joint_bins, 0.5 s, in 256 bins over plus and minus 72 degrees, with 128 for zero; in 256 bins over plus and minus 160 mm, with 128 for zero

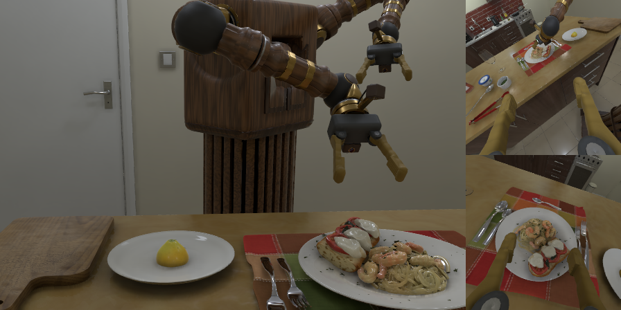R joints 91 49 67 108 29 88 116, 560 -355 138, 60 -56 -57, -68 -74 0, 90. L joints 140 47 31 141 -26 10 123, 383 69 275, 37 -79 -49, -92 -37 -9, 100. Torso joints 529. Camera 909 -1105 339, -64 74 -21, 75 66 0

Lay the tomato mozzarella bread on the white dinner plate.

128 128 128 128 128 128 128 230 128 128 128 128 128 128 128 255 128
